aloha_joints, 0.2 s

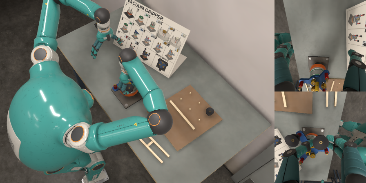R joints 136 62 -79 120 -59 89 76, 359 -78 201, 0 0 -100, -98 -21 0, 31, tips 0 -25 145, 12 24 146, -12 23 146. L joints 126 85 -81 125 -65 91 72, 384 218 164, -1 0 -100, 100 9 -1, 126, tips 0 84 140, 12 -83 141, -12 -83 141. Torso joints 416. Base. Camera 63 -672 1284, 25 44 -86, 87 -50 0
[2.205, 1.487, -1.415, 2.187, -1.134, 1.582, 1.263, 1.00, 0.000, 0.084, 0.140, 0.012, -0.083, 0.141, -0.012, -0.083, 0.141, 2.372, 1.075, -1.374, 2.086, -1.031, 1.552, 1.319, 0.25, 0.000, -0.025, 0.145, 0.012, 0.024, 0.146, -0.012, 0.023, 0.146, 0.416, 0.000, 0.000, 0.000]

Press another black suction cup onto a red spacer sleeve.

[2.205, 1.489, -1.415, 2.187, -1.134, 1.582, 1.262, 1.00, 0.000, 0.084, 0.141, 0.012, -0.082, 0.142, -0.012, -0.083, 0.142, 2.411, 0.999, -1.379, 2.078, -1.010, 1.521, 1.387, 0.13, 0.000, -0.018, 0.143, 0.012, 0.020, 0.145, -0.012, 0.018, 0.145, 0.416, 0.000, 0.000, 0.000]
